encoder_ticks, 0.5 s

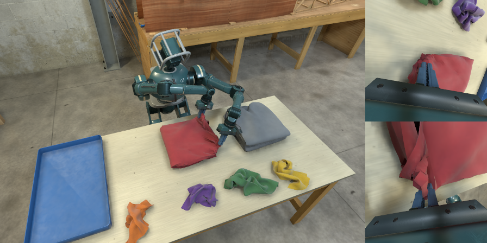R joints 120 -20 -104 80 -60 89 93, 322 128 888, 7 -27 -96, -2 -96 27, 8. L joints 88 36 -74 75 -84 79 38, 598 148 903, 21 -40 -89, -5 -91 40, 3. Torso joints 248. Base. Camera 1342 -356 1938, -67 23 -70, 33 95 0
3414,1825,870,2963,1364,3065,3102,8,3050,2459,1202,2903,1089,2943,2479,3,248,0,0,2048

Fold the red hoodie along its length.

3399,1810,862,2952,1359,3055,3099,34,3024,2471,1196,2909,1078,2919,2472,30,248,0,0,2048
